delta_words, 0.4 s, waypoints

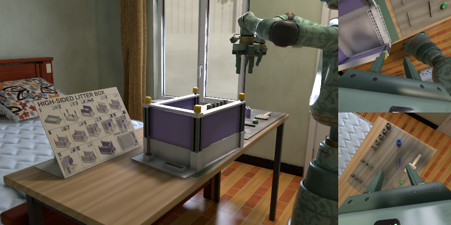R 481 142 1813, -9 87 49, 98 -1 18, 60. L 337 140 1387, -1 100 3, 95 0 31, 51. Base. Camera 1265, 0 23 97, 100 0 0

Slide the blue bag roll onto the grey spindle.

R left 3 down 76 away 74 cw 5 close 1 L right 84 down 49 away 127 tipaway 14 cw 1 tipleft 4
